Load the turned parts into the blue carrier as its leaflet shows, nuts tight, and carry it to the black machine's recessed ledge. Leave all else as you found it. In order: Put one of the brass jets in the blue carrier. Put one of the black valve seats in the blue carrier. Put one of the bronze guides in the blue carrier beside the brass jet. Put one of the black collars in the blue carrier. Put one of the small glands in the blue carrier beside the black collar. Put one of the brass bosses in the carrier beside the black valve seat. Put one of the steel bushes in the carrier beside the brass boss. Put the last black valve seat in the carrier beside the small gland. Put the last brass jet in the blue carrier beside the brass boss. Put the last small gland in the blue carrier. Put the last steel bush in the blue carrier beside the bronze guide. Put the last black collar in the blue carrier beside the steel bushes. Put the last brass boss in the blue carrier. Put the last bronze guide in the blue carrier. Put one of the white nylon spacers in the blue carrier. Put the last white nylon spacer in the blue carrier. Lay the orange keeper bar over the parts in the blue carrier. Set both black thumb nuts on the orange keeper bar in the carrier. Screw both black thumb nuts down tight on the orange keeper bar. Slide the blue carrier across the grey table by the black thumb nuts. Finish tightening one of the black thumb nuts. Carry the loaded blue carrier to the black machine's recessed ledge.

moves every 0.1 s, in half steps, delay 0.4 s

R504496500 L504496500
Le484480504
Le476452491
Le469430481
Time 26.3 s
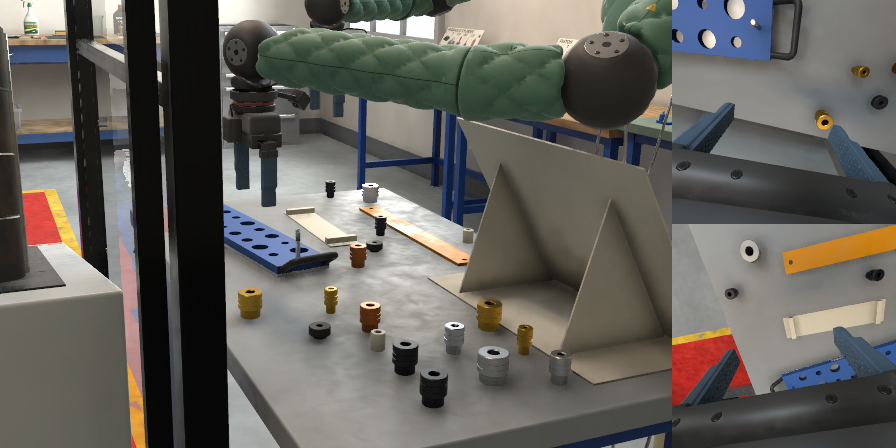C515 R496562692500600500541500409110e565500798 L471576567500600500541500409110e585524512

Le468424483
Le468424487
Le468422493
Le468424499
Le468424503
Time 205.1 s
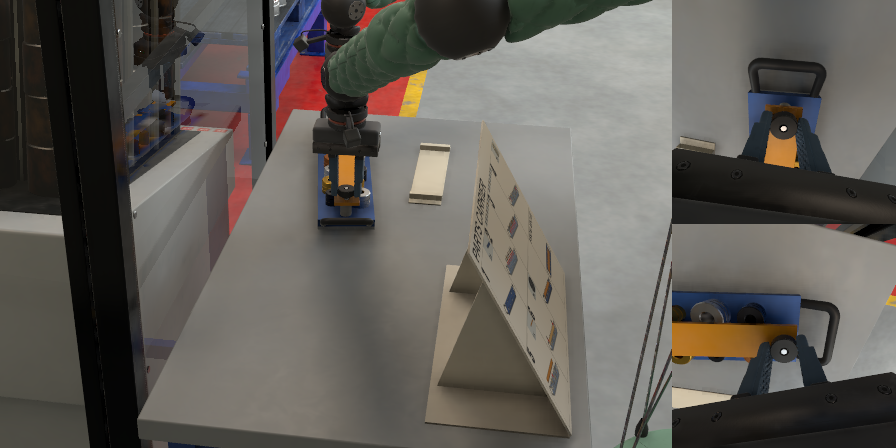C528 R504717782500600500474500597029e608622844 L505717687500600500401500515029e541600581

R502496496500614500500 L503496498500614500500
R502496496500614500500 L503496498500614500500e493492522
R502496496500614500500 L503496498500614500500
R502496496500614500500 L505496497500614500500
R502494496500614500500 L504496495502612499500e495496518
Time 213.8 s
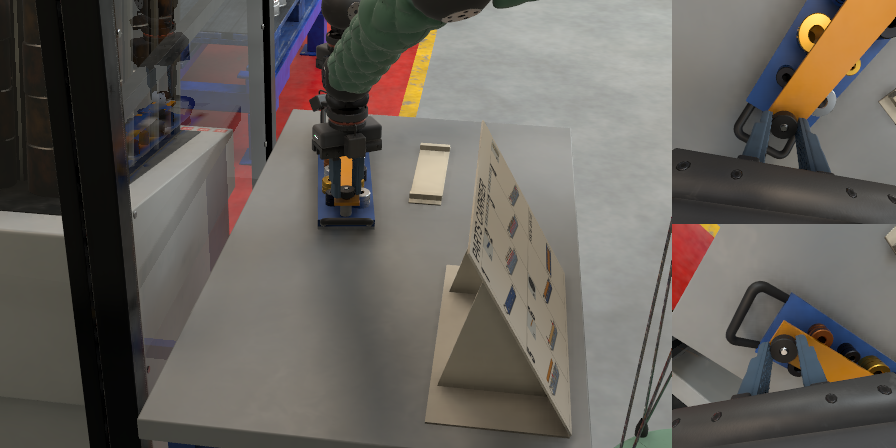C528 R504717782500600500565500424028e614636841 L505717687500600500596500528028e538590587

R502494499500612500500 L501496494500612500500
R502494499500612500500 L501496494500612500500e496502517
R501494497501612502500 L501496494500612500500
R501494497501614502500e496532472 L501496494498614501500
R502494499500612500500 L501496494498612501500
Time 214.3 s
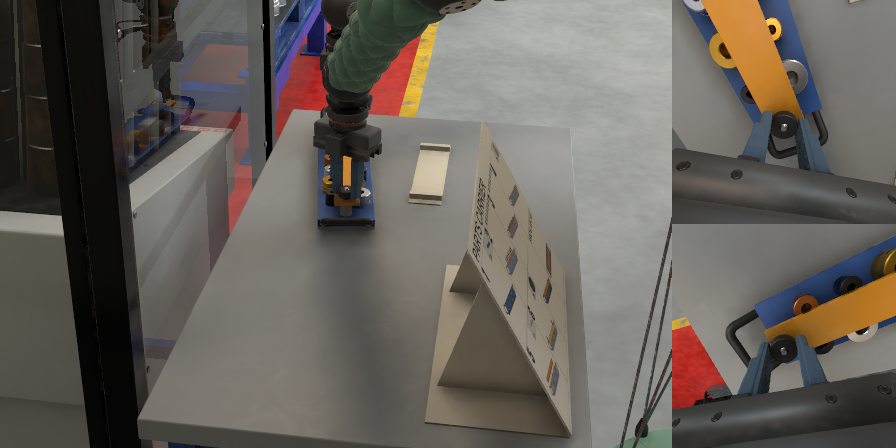C528 R504717782501600500470500405028e617644838 L505717687500600500575500434028e537587588

R502494499500614500500 L499496496500614500500e496502517
R502494499500614500500 L501496497500614500500
R502494499500612500500e498538463 L501496497500612500500
R502494499500604500510 L501496497500604500510
R501494497502568499500 L501496497500568500500
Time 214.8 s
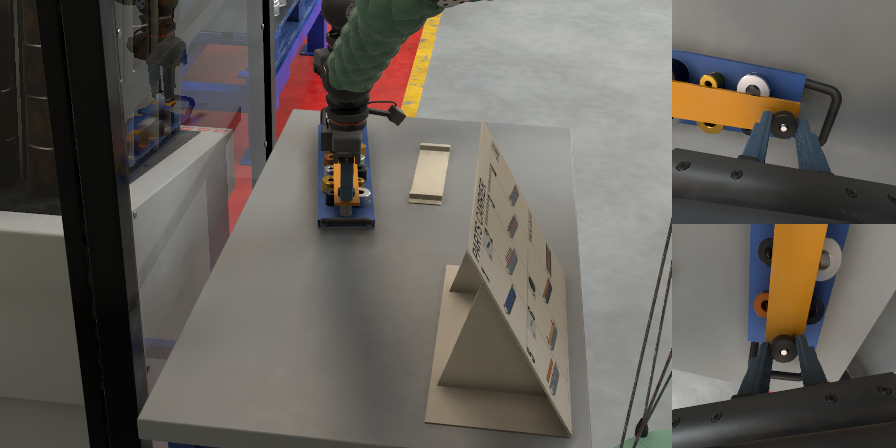C528 R504717782500600500404500473028e620652834 L505717687500600500486500401028e537585589

R501494497502528499500 L501496497501528502500
hold
R503500498500492500500 L503498498500492500500
R503498498500454500500 L502498499500454500500e496512517
R503496498500414500500e478470514 L502498499500414500500
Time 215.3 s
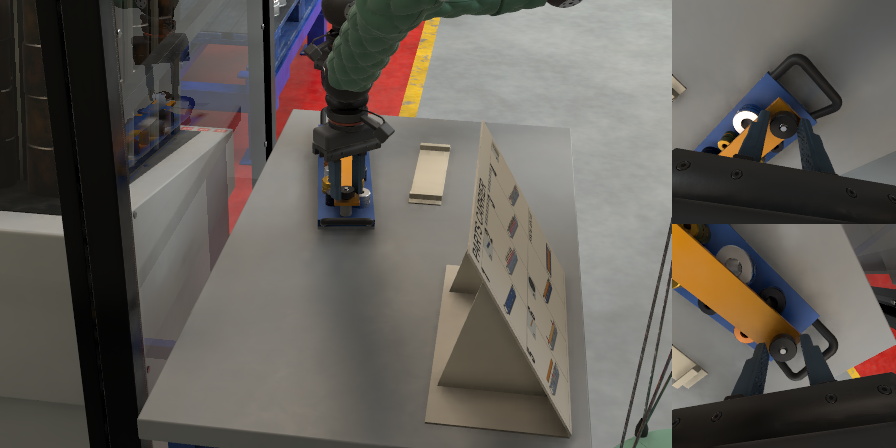C528 R504717782500600500418500558038e623660828 L505717687500600500414500448038e537584591

R502496499500392500500 L502496499500392500500
R502494499498388501500 L502496496500388500500
R502498496498388501500e474466512 L502498496500388500500
R502496499500388500500 L503496498500388500500
R501494497500386500500 L502496499500386500500e500518507
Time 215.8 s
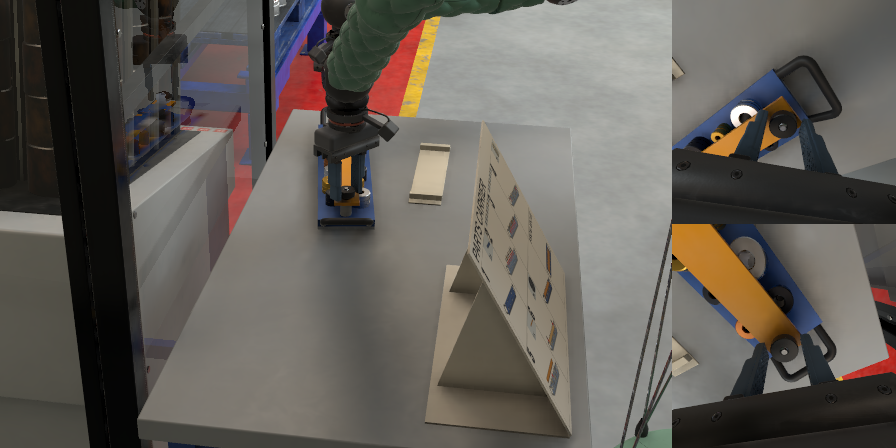C528 R504717782501600500406501533038e622658830 L505717687500600500432500427038e536584591

R503496498500388500500 L503498498500388500500
R502496499500388500500 L502496499500386500500
R502496499500388500500e475472502 L503496498500388500500e501520504
R501494497500386500500 L502498496501386502500
R502494499500388500500 L502498496501388502500
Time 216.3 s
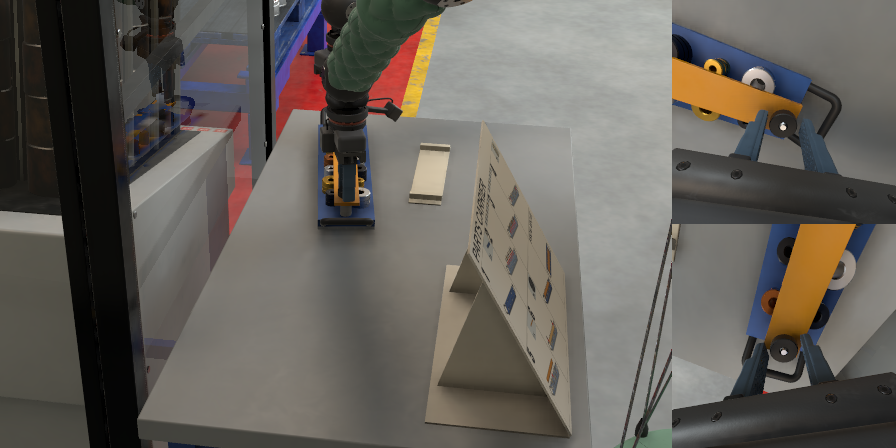C528 R504717782500600500421500439038e619648836 L505717687500600500524500403038e537586589

R503498498500388500500 L502498496500388500500e500520507
R501496497500386500500 L502496499500386500500
R502496496500388500500e475476498 L502496499500388500500
R501496497500388500500 L503498498500388500500
R502496499500386500500 L501496497500386500500
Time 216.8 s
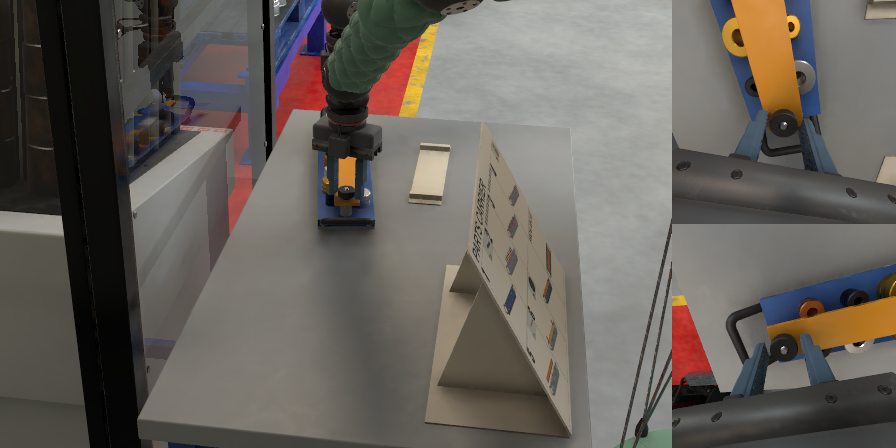C528 R504717782500600500509500400038e616641840 L505717686500600500595500468038e538588587

R503496498500388500500 L502498499498388501500
R503494498500386500500 L502498499498386501500e502522506
R502496499500388500500 L503498498500388500500
R502496499500386500500e477480494 L501496497501386502500e502520503
R501496497500388500500 L502498496500388500500
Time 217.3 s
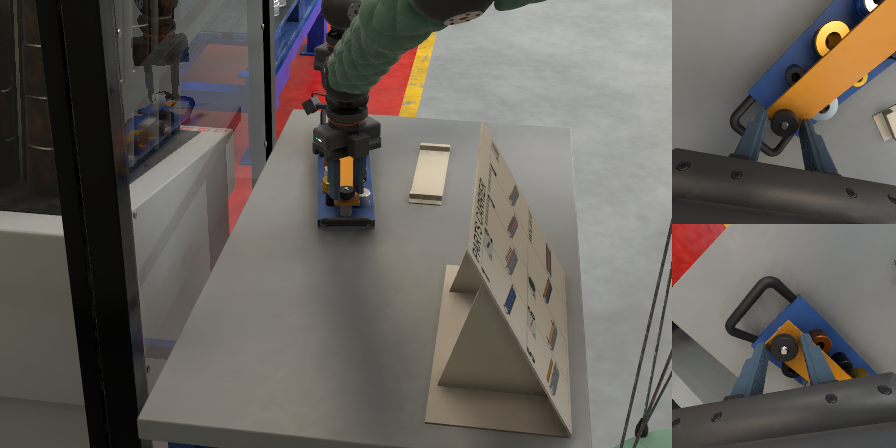C528 R504717782500600500589500454038e613634842 L505717686500600500578500563038e538591586

R501494497500388500500 L503496498500388500500
R503498498500388500500 L503498498500386500500e502524506
R503496498500388500500 L502496499500388500500
R503496498500384500500e477484491 L502498499500386500500
R501494497500386500500 L502498496500386500500
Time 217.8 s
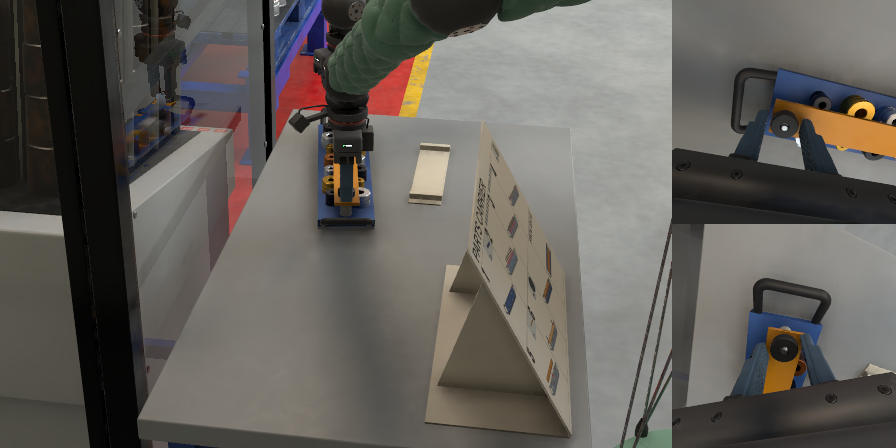C528 R504717782500600500586500551038e611628843 L505717687500600500489500599038e539594584

R501496497500396500500 L502496499500396500500
R501496497498432501500 L503498498498432501500e501520509
R502496499498472501500 L502498499498472501500
R504498499500496500500
hold
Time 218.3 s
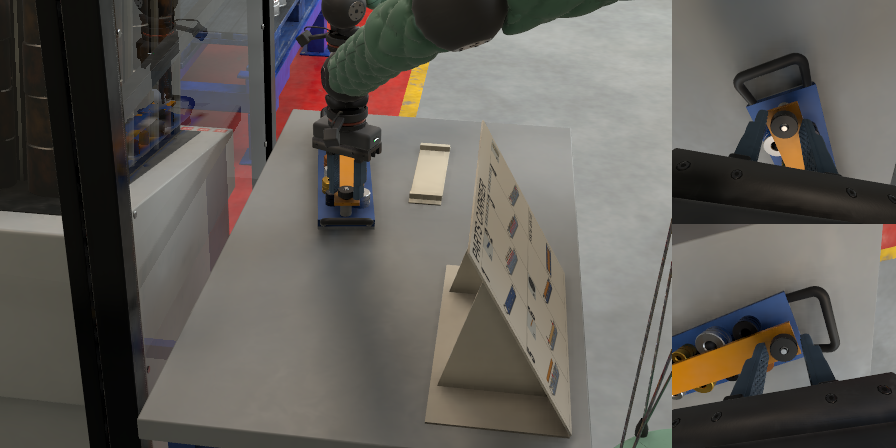C528 R504717782500600500504500600038e608623844 L505717687500600500410500544038e541598582

R502496496500500500478 L501496497500500500478
hold
hold
hold
R502496499500508500500 L503496498503508501500
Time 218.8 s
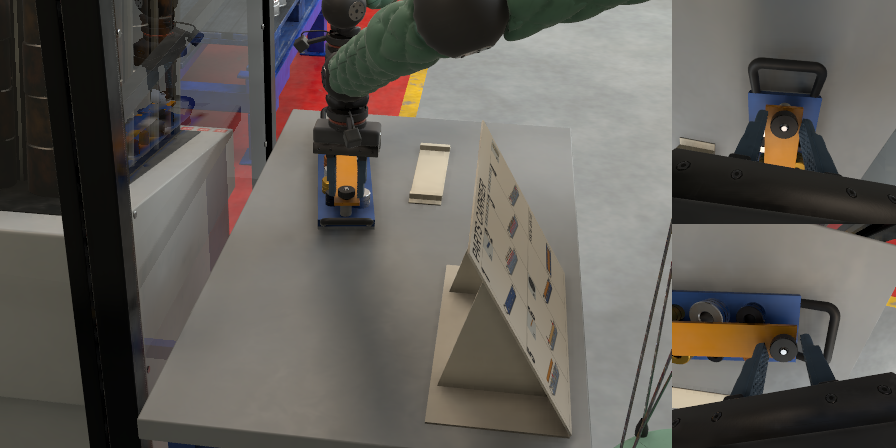C528 R504717782500600500473500596038e608622845 L505717687500600499401500515038e541600582

R502496499500546500500 L503496498503544501500
R502496499500586500500e490516485 L503496498500586500500e493494522
R502496499502610499500 L503496498500610500500
R502496499502612499500 L503496498500614500500
R502496499502612499500 L503496498500614500500e493492522
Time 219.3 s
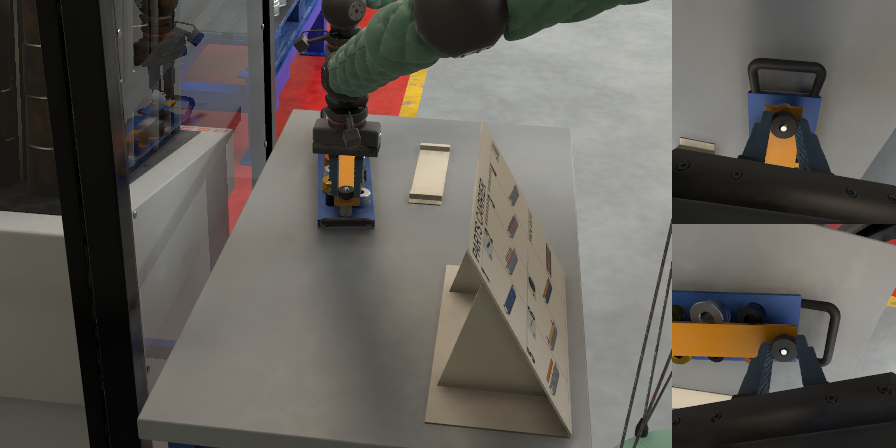C528 R504717782500600499475501597028e608622845 L505717687500600500401500516028e541600581

R502496499502614499500 L503496498500614500500
R502496499502614499500 L505496497500612500500
R502496499502614499500e494526483 L505496497500614500500e494496520
R501496497500614500500 L504496495500614500500
R502496499500612500500 L504496495500612500500
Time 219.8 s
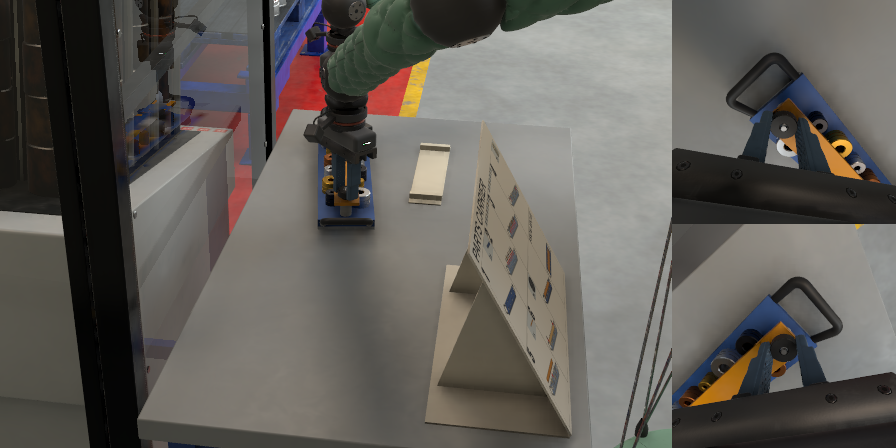C528 R504717782500600499559500581028e610626844 L505717687500600500450500587028e540596583

R502496499500614500500e494528480 L504496495500614500500e494496520
R502496499500614500500 L504496495500616500500
R502496499500612500500 L504496495500612500500
R502496499500612500500 L504496495500612500500e494500520
R502496499499612498500e493528478 L504496495500612500500
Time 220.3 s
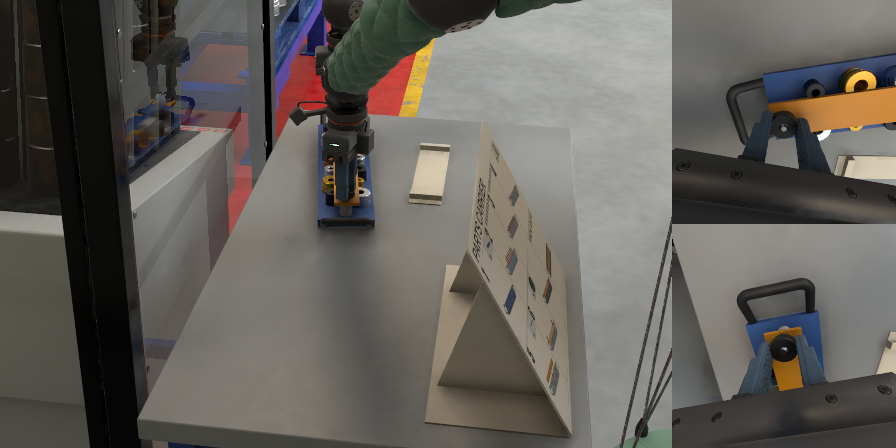C528 R504717782500600500600500494028e613631843 L505717687500600500545500589028e539592585

R502496499499614498500 L503496493500614500500
R502496499500614500500 L503496493498612501500
R501496497500612500500 L503496493498612501500
R502496499500616500500e496532476 L501496494498614501500e496502519
R502494499500612500500 L501496494500612500500
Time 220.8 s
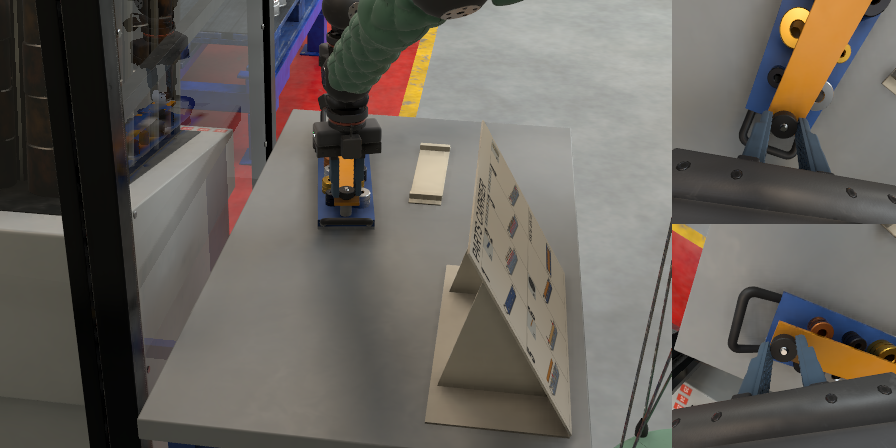C528 R504717782500600500549500413028e615638841 L505717687500600500600500509028e538589587

R502494499500612500500 L501496494500612500500
R501494497500614500500 L501496494500614500500e496502517
R501494497500614500500 L501496494500612500500
R502494499500614500500e496534469 L501496494500614500500
R502494499500614500500 L499496496500614500500
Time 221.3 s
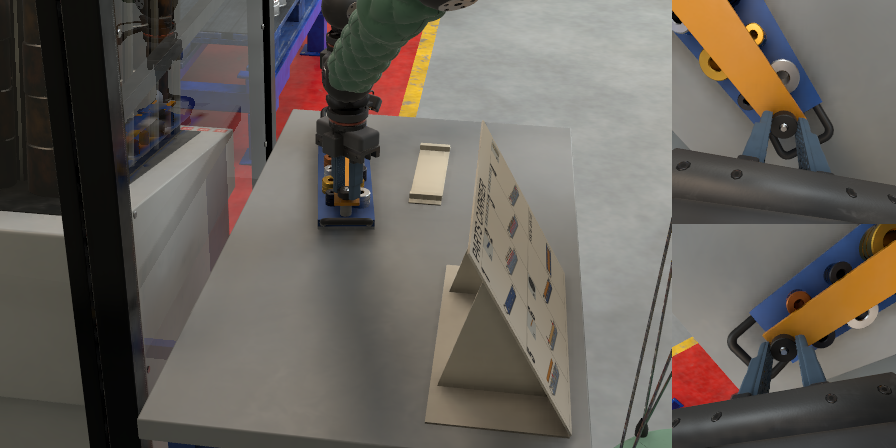C528 R504717782500600500452500412028e617644838 L505717687500600500561500421028e537587589

R502494499500614500500 L501496497500614500500e496504519
R502494499500612500500 L501494497500614500500
R502494499500606500510e496536464 L501494497500608500510
R502494499500570500500 L501494497500568500500
L501494497500526500500
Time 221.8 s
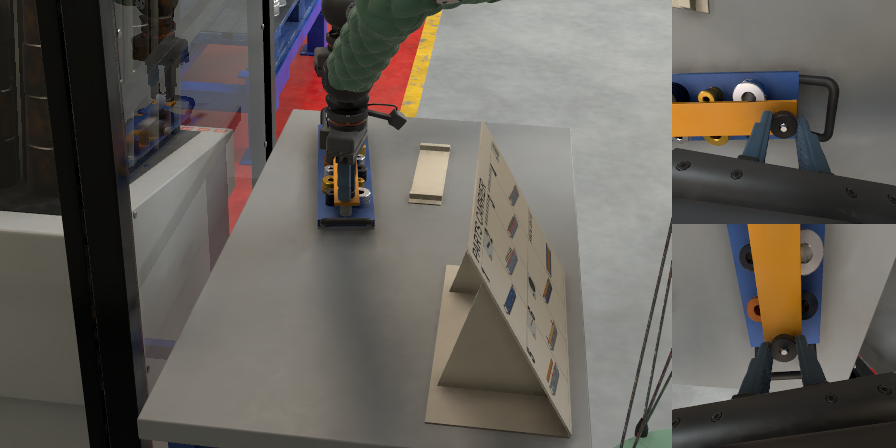C528 R504717782500600500400500494028e621653833 L505717687500600500466500406028e537585590

hold
R502498496500492500500 L503498498500492500500
R502498496500456500500 L502500499500454500500
R502498496500414500500 L502498499501414502500e501516504
R501496497500390500500 L502498496501392502500
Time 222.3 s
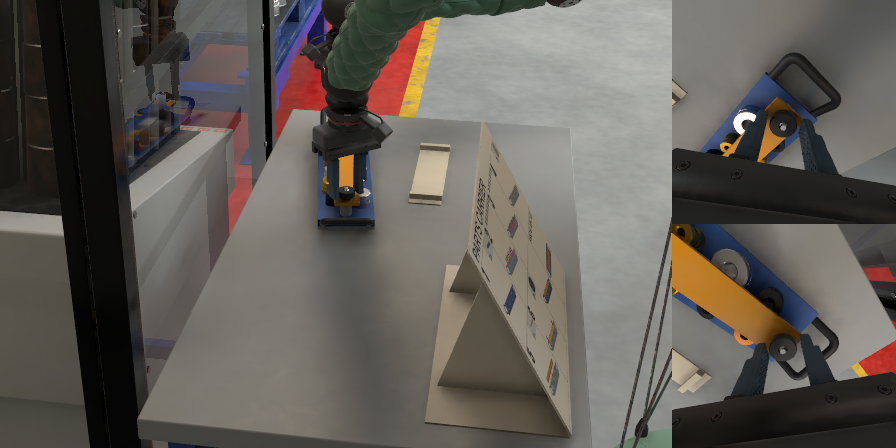C528 R504717782500600500420500560038e623660829 L505717687500600500413500451038e536583591

R501496497500386500500e472462516 L503496498500386500500e500516507
R503496498500386500500 L503498498500386500500
R503494501500388500500 L502496499500388500500
R501494497500388500500 L502496496500388500500e501518504
R502496496500388500500 L502498496500388500500
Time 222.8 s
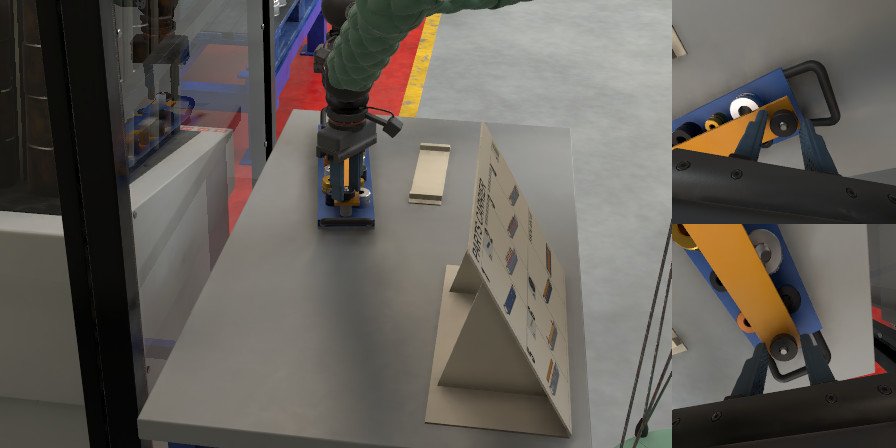C528 R504717782500600500401500515038e621655832 L505717687500600500446500416038e537584590

R503496498500388500500e474470505 L502496499501388502500
R503496498500386500500 L502498499500386500500
R502496499500386500500 L501496497500386500500e500516507
R502496499500388500500 L502498496500386500500
R502496499500388500500 L503496498501386502500
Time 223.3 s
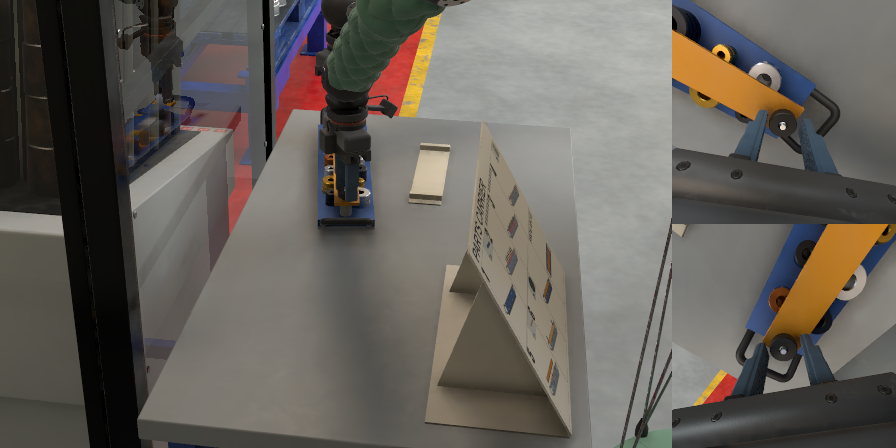C528 R504717782500600500434500425038e618647837 L505717687500600500543500410038e537586589

R501496497500386500500 L503498498500386500500
R502496496500388500500e473476496 L502498499500390500500
R501494497500386500500 L502498499500386500500
R502496499500388500500 L503496498498388501500e499518510
R502498499500388500500 L503498498498388501500
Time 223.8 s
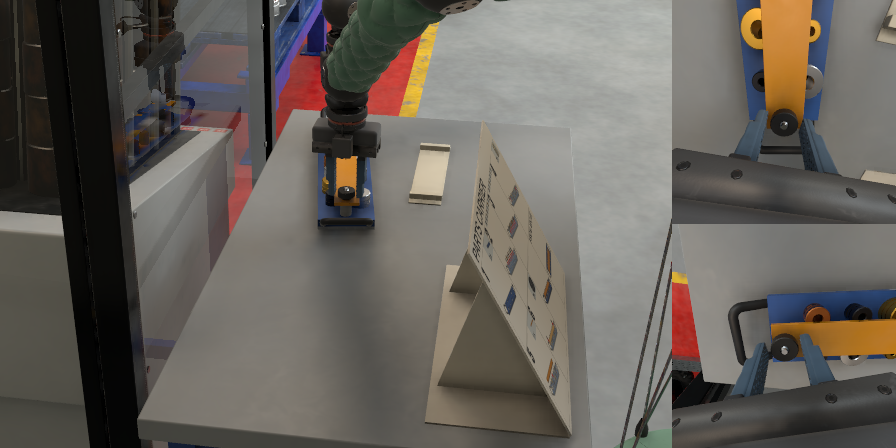C528 R504717782500600500529500404038e615639840 L505717687500600500599500489038e538588588

R503496498500388500500 L502496499501388502500
R502494499500388500500e477480494 L501498497501388502500e502524503
R503496498500386500500 L502498496500386500500
R501494497500386500500 L502496499500386500500
R502496496500386500500 L502496496500386500500e502524506
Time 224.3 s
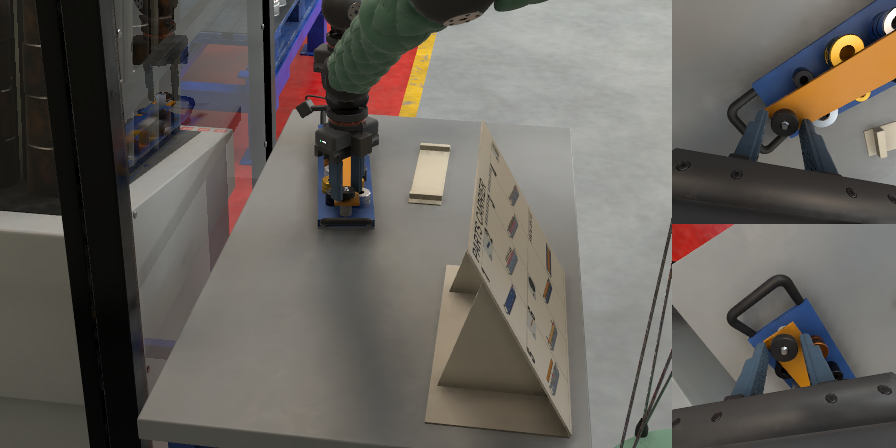C528 R504717782500600500596500473038e613632842 L505717687500600499564500577038e538591586

R501496497500386500500 L502498496500386500500
R502496499500388500500 L502498499500388500500
R503496498500388500500e478484493 L503498498500388500500e503526505
R503496498500388500500 L502496499500390500500
R502496499498394501500 L502496499500394500500
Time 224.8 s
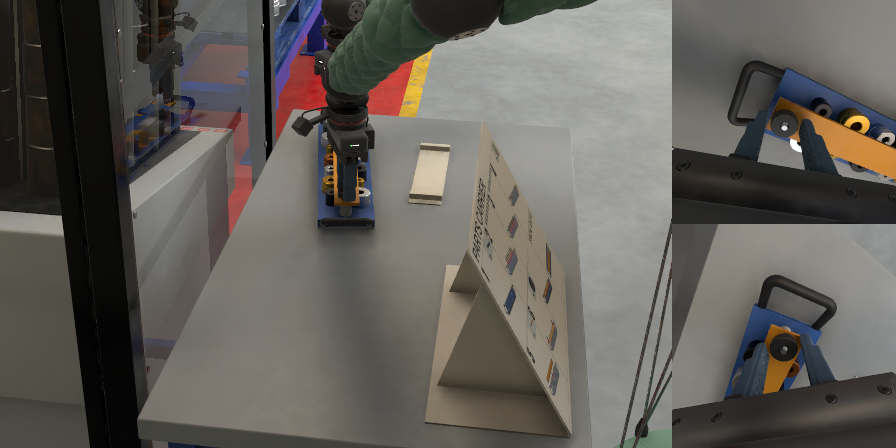C528 R504717782500600500574500567038e610627844 L505717687500600500469500595038e540595584

R501496497498432501500 L503498498500432500500
L502498496500474500500
hold
hold
R502498499 L502498499
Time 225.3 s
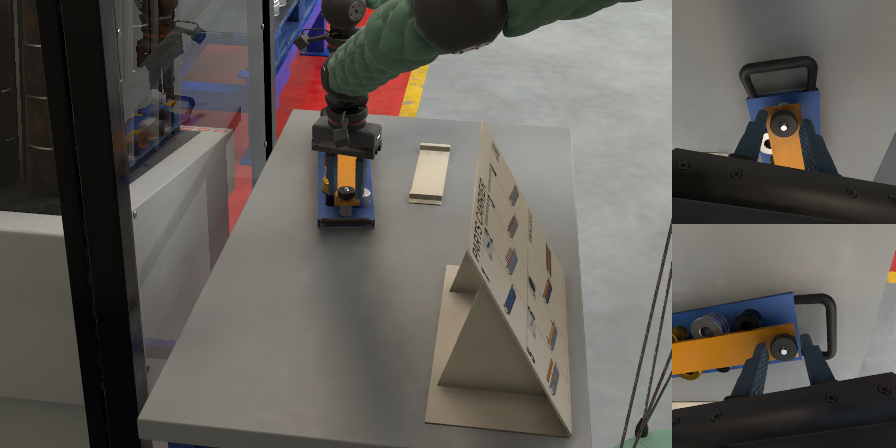C528 R504717782500600500485500599038e608622844 L505717687500600500403500526038e541599582

R502500499500500500478 L502500499500500500478
hold
hold
hold
R502498499501508502500 L502498499501504502500
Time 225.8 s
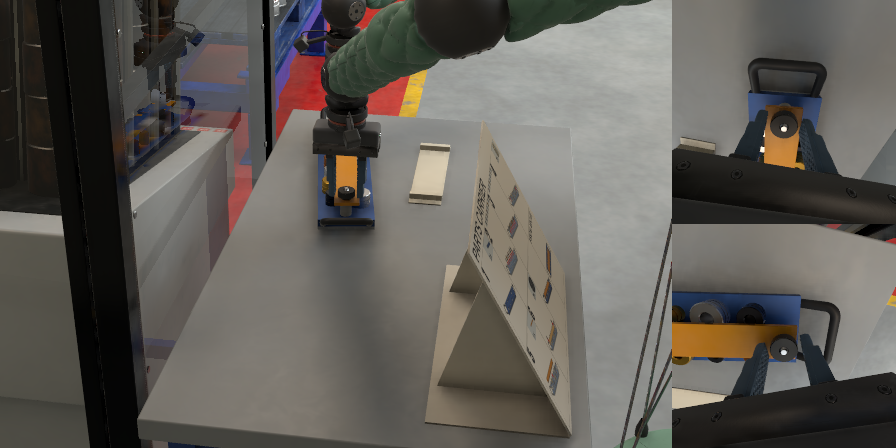C528 R504717782500600499474501597038e608621845 L505717687500600500401500515038e541600581

R502498499503544501500 L502498499501522502500e495500518
R502498499502586499500 L502498499500540500500
R502498499500610500500e492522484 L502498499500552500500
R502498499500616500500 L502498499500554500500
R502498499500616500500 L503498498500554500500
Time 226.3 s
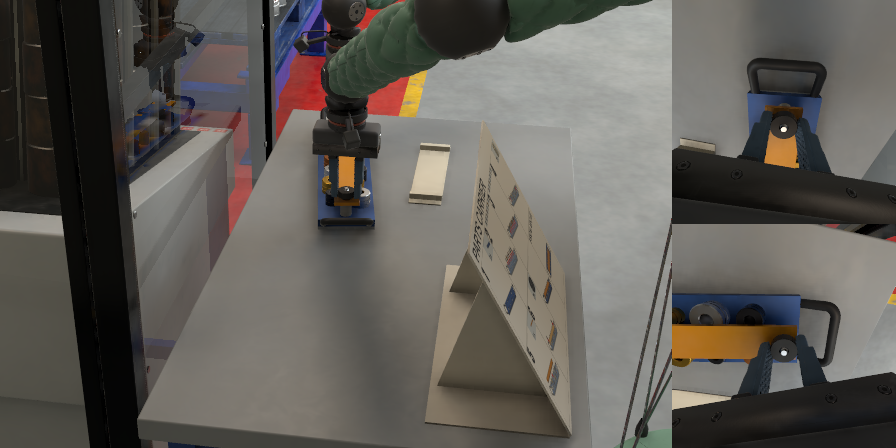C528 R504717782500600500478500598028e608622845 L505717687500600500401500517028e541600581

R501498497500614500500 L503498498500552500500
R501498497500614500500e494526483 L503498498500552500500
R501498497500614500500 L503498498500552500500
R502498499502614499500 L503498498500552500500e495498518
R502496499502614499500 L503498498500554500500
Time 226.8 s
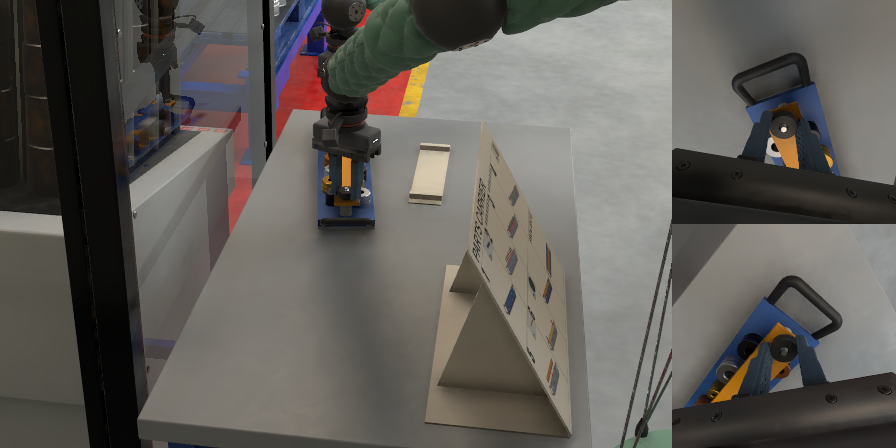C528 R504717782500600500568500573028e610626844 L505717687500600500419500558028e540598583

R501496497500616500500 L503498498500554500500
R501496497500614500500e494528480 L503498498500552500500
R501496497500614500500 L503498498500552500500
R501496497500614500500 L503498498500554500500
R501496497500614500500 L503498498500554500500e497502514
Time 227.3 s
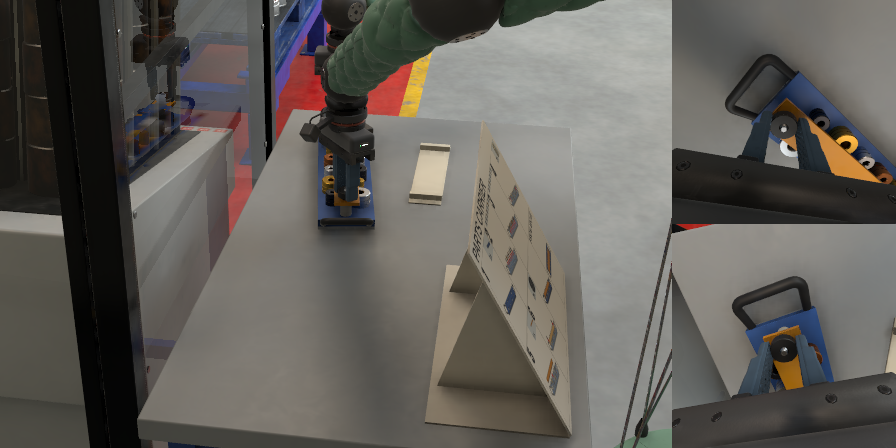C528 R504718782500600500598500480028e612631843 L505717687500600500455500589028e540595584

R501496497500608500500 L503496498500550500500
R499496498501570502500 L503496498500532500500
R499496498501530502500
hold
hold
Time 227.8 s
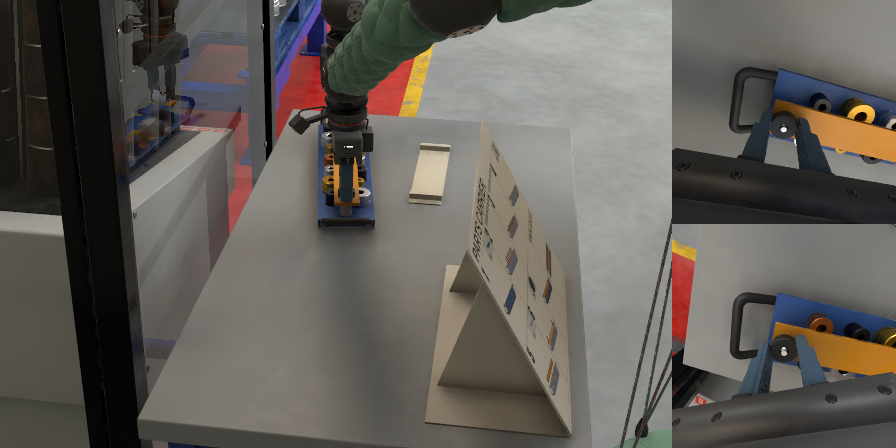C528 R504718782501600500536500407028e615638841 L505717687500600500500500600028e539594585

R500496493 L501496490500500500500
R501494483501502502500 L495496482
R499494465501504502500 L488494463500502500500
R501494447498506501500e470512472 L478494445500504500500
R499494429498506501500 L470494429498506501500e506498477
R500494419497506499500 L464494419497508502500e506492477
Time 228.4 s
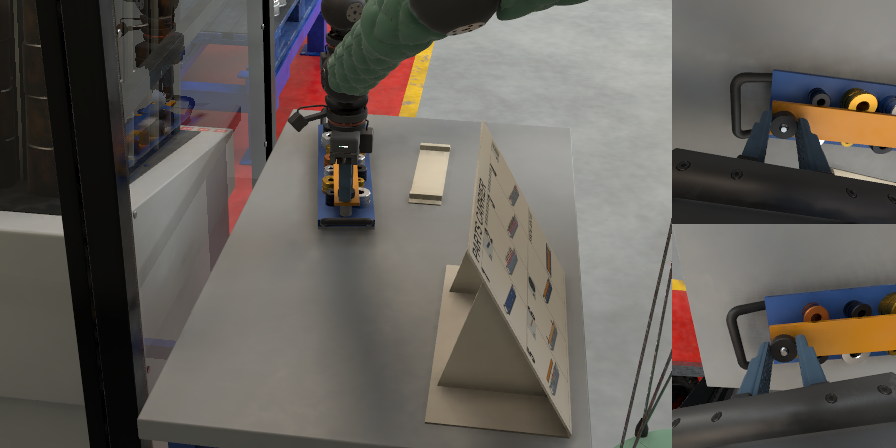C528 R504718782501600500514500401028e616640840 L505717687500600500510500599028e539594585

R500492416497506499500 L463494417498508501500
R500492416500508500500 L463494417498508501500
R500492419498508501500 L463494421498508501500
R501492418497508502500 L462494420495508503500
R504492421498508501500 L464492423497508502500
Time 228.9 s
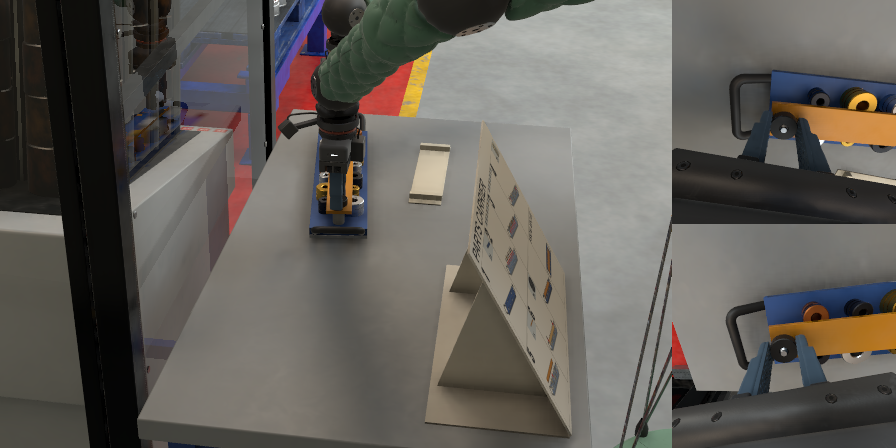C528 R504718772500600500508500400028e612642836 L500718677500600500516500599028e541592578

R503490420497508499500 L463494424497508502500
R503490420497508499500 L464494423498508501500e508502483
R499490415497508499500 L462492420498508501500
R500490412498508501500e463516447 L461492418497508502500
R503490412497510499500e463516447 L464492419498510501500
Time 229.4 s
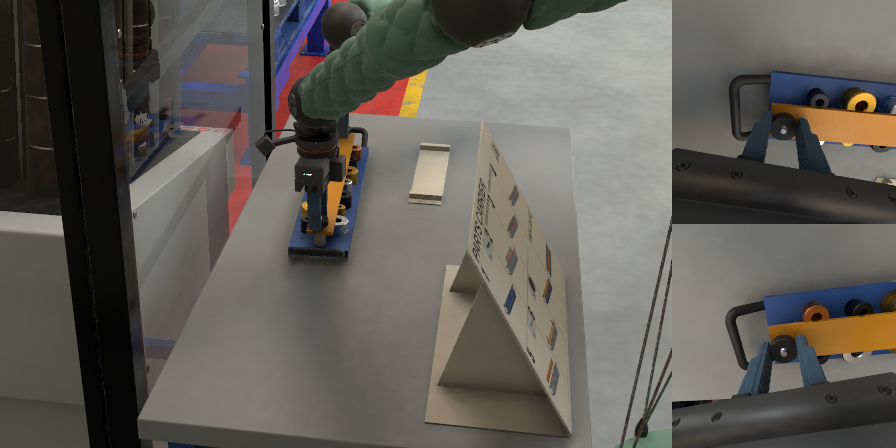C528 R504718753500600501499501400028e607648827 L492718659500600501524499597028e545591566

R506490415497510499500e468518447 L465492420498510501500
R509490418499510503500e472518446 L466492426499510503500
R513490420499510503500 L467490431501510502500
R514490419498512501500 L468490433498512501500
R520490418497512499500 L471490433498514501500
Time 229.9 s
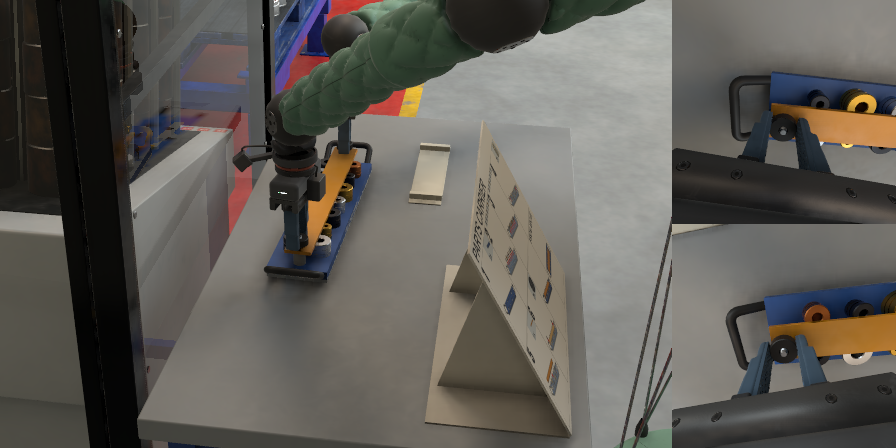C528 R505718735501600500490500400028e600652817 L484718642501600500533500594028e549590559

R526490419497512499500 L470490436498514501500
R531488420498514501500 L473490441498514501500
R536488424498516501500 L475490447498516501500
R542488429498518501500e493522459 L481490455498516501500
R547488436497518499500e495520463 L486490464498518501500
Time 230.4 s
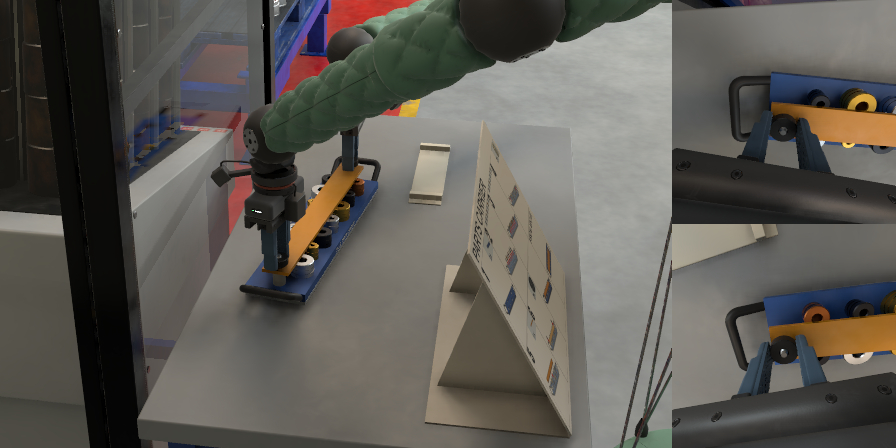C528 R508718717500600501479501402028e597657807 L477718627500600500544500590028e552591553

R547488443498516501500 L490490473497516502500
R543488456497514499500 L494490483498514501500
R537490469498510501500 L496490491498510501500
R526490481498506501500 L499490496498508501500
hold
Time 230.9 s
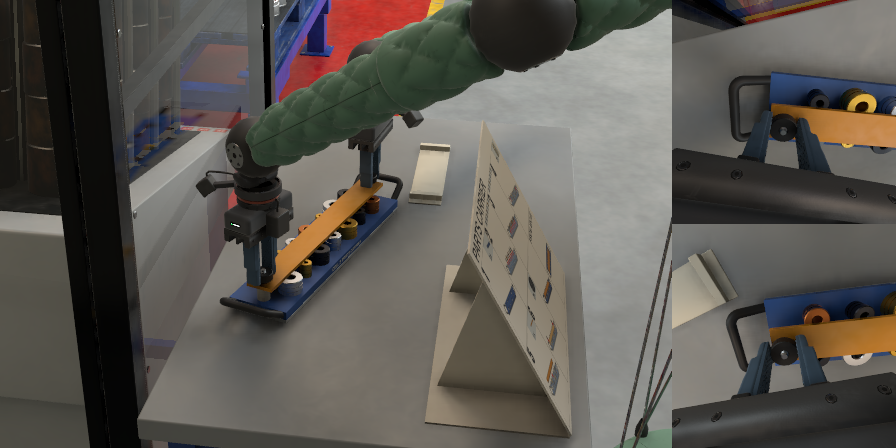C528 R517718700500600501464501407028e597663798 L472718617501600501557499582028e555591549

hold
R504490499
hold
hold
R509490496499502498500 L500490500499500503500
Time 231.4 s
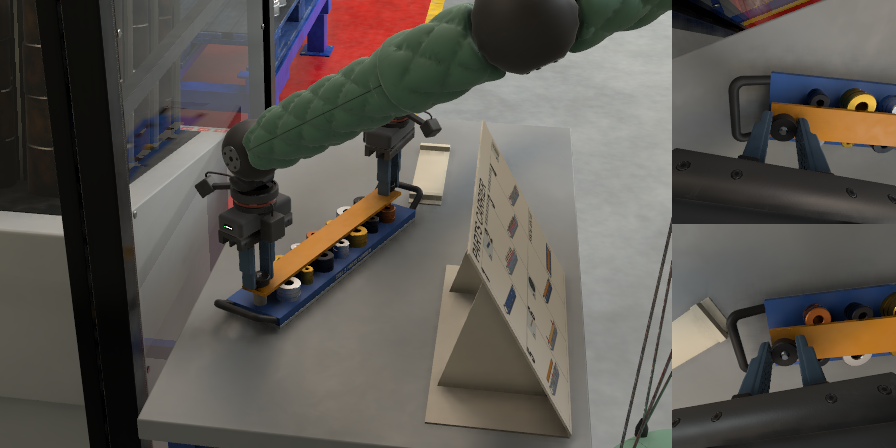C528 R524718693499600501456500410028e599667795 L471718614501600500565499576028e555591549

R518490491499504498500 L501490502499504503500
R531490485499508498500 L502490503498508501500
R540490481500510500500 L503490505498512501500
R551490479500514500500 L505490511498514501500
R557490477500516500500 L508490516501516502500
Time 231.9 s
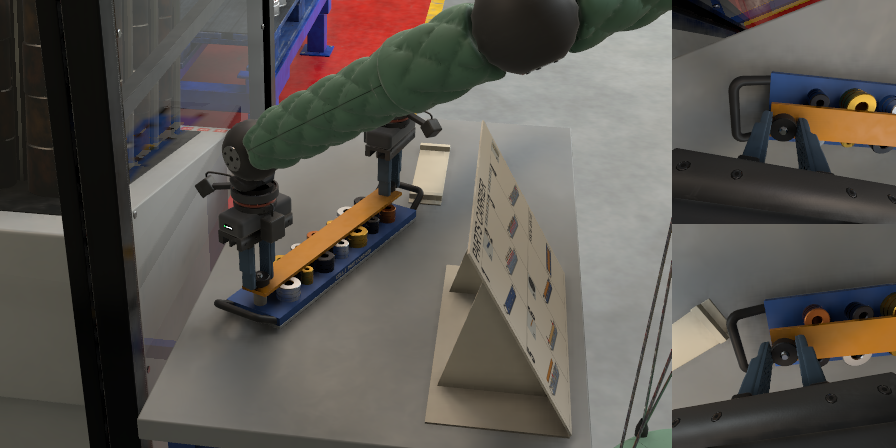C528 R524718693500600500455500411028e599667795 L471718614500600500565499576028e555591549

R562490481500516500500e515518490 L513490523501518502500e485508524
R563490483499516498500e514518493 L515490526501518502500
R565490486499516498500 L517490534500518500500
R564490489499516498500 L518490536500518500500
R565490493500516500500 L520492542500518500500
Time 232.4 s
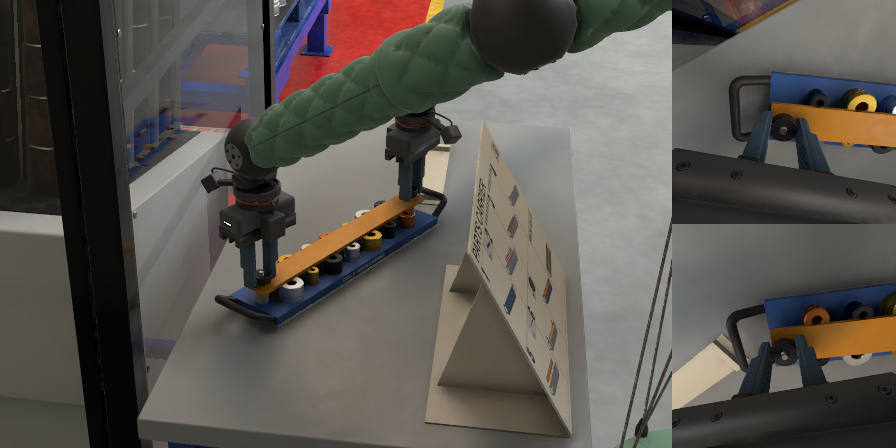C528 R534718688500600500444500417028e604672794 L472718616500600500574500567028e555591549

R564490496500516500500 L524492544500516500500
R563490505500514500500 L526492547500516500500
R561490510500514500500e528510510 L528492551500514500500
R561490517499512498500e528508517 L532492556500514500500
R556490521499510498500 L533492555500512500500
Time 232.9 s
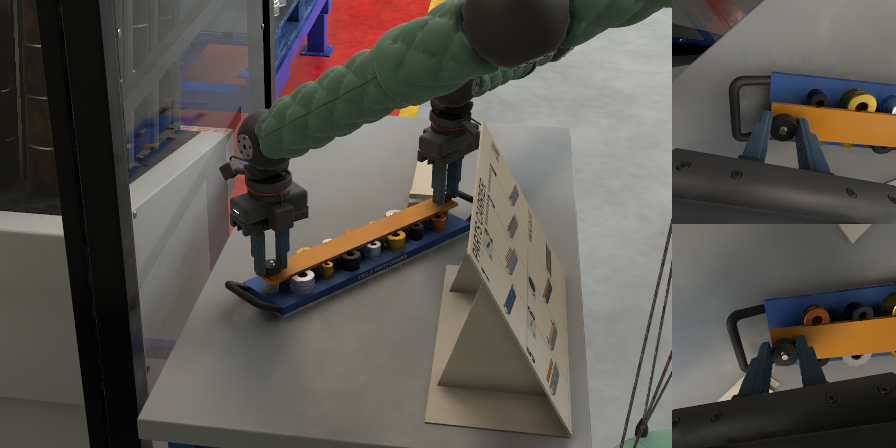C528 R550718685500600500431500427028e611678794 L476718625500600500584500554028e553591552

R554490524500508500500 L535492554500510500500
R549490528500506500500 L534492549500506500500e485506531
R546490527500504500500 L534492545500506500500e485504531
R541490526500502500500 L531492540
R533490521500502500500 L526492529
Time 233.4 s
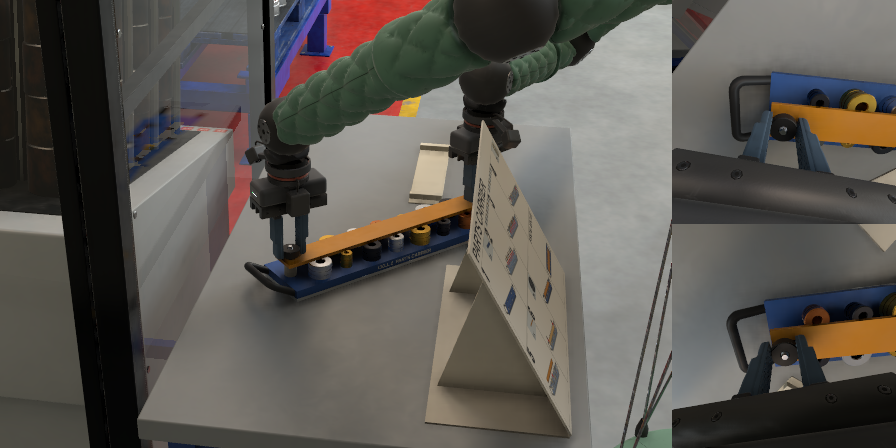C528 R563718688500600500423500436028e621682798 L483718637500600500590500544028e551591556

R521490515 L519492519500502500500
R513490508
hold
R505490504
hold
